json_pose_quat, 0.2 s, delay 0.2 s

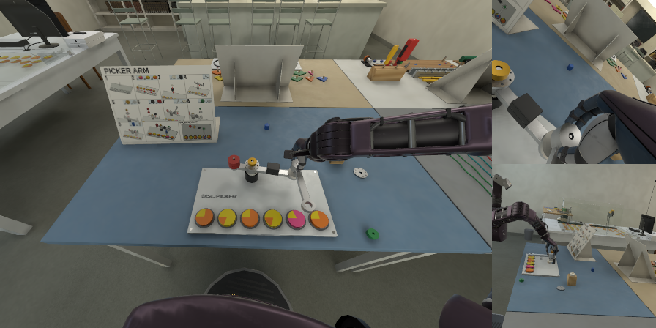R 467 -80 126, -2 0 -100, 99 14 -2, 27, tips 11 18 104, 21 57 105, 5 59 105, -8 36 47, -18 35 43. Base. Camera 126 12 512, 62 12 -78, 19 -98 0
{"arm": {"position": [0.467, -0.080, 0.126], "rotation": [0.008, -0.654, -0.757, 0.004], "gripper": 0.027, "thumb": [0.011, 0.018, 0.104], "index": [0.021, 0.057, 0.105], "middle": [0.005, 0.059, 0.105], "ring": [-0.008, 0.036, 0.047], "little": [-0.018, 0.035, 0.043]}, "base": [0.000, 0.000, 0.000]}

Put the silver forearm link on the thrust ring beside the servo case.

{"arm": {"position": [0.467, -0.081, 0.104], "rotation": [0.004, -0.662, -0.749, 0.004], "gripper": 0.012, "thumb": [0.014, 0.034, 0.100], "index": [0.019, 0.050, 0.103], "middle": [0.005, 0.051, 0.103], "ring": [-0.008, 0.036, 0.046]}}
